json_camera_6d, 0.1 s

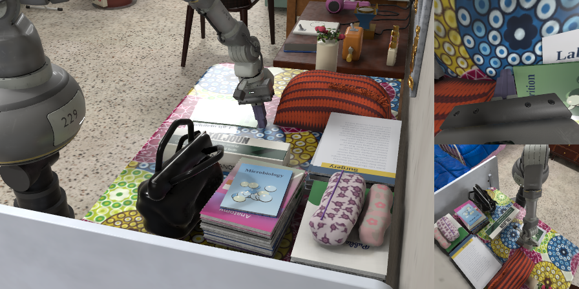R 129 -63 1534, 25 85 45, -93 8 36, 0. Camera 769, -4 -85 -52
{"arm": {"position": [0.129, -0.063, 1.534], "rotation": [-0.272, 0.513, -0.814, -0.928, 0.083, 0.362], "gripper": 0.000}}

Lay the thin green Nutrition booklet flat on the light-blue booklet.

{"arm": {"position": [0.126, -0.064, 1.535], "rotation": [-0.272, 0.514, -0.814, -0.928, 0.082, 0.362], "gripper": 0.000}}
